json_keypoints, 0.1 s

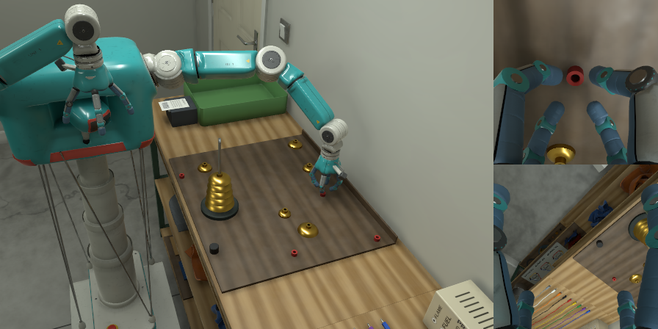R 352 51 454, 0 0 -100, 0 100 0, 126, tips 0 -73 123, 72 0 123, 0 72 123, -72 0 123. L 324 723 52, 0 0 -100, 72 -70 0, 35, tips 0 24 123, 24 0 123, 0 -24 123, -24 0 123. Base. Camera 1325 52 998, -75 29 -60, 34 94 3
{"right": {"points": [351.9, 51.0, 573.6, 351.6, -22.1, 453.6, 351.8, 124.0, 453.6], "thumb": [0.0, -72.6, 123.2], "index": [72.4, 0.0, 123.3], "middle": [0.0, 72.4, 123.3], "ring": [-72.4, 0.0, 123.3]}, "left": {"points": [323.8, 722.6, 172.2, 343.8, 703.5, 52.2, 304.0, 742.0, 52.2], "thumb": [0.0, 24.5, 122.8], "index": [24.2, 0.0, 122.9], "middle": [0.0, -24.3, 123.1], "ring": [-23.9, 0.0, 122.7]}, "base": [0.0, 0.0, 0.000]}

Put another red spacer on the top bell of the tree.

{"right": {"points": [351.9, 51.1, 573.5, 351.7, -21.9, 453.5, 351.8, 124.2, 453.5], "thumb": [0.0, -72.5, 123.2], "middle": [0.0, 72.3, 123.3]}, "left": {"points": [323.5, 722.8, 161.4, 343.4, 703.7, 41.4, 303.7, 742.1, 41.4], "index": [23.9, 0.0, 122.2], "middle": [0.0, -24.2, 123.1], "ring": [-24.0, 0.0, 122.6]}, "base": [-0.1, 0.0, 0.000]}
